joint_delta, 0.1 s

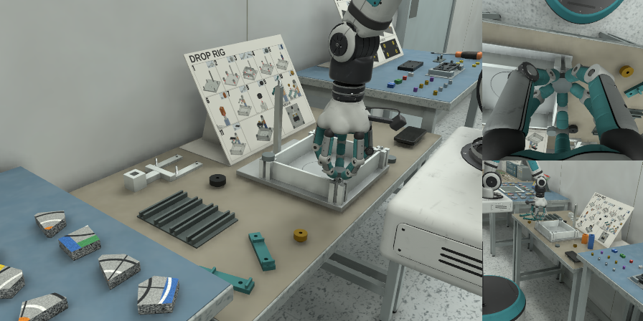R joints 17 7 144 1 29 -62, 358 -92 90, 0 0 -100, 72 70 0, 24, tips 0 -21 145, 19 -6 145, 11 16 146, -12 16 146, -20 -7 146. Torso joints 626. Base. Camera 36 642 471, 56 -71 -42, -79 -62 0

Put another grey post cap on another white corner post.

R498505499491499510486t500513493i482506489m488484489r512484489l519506489 B500500500
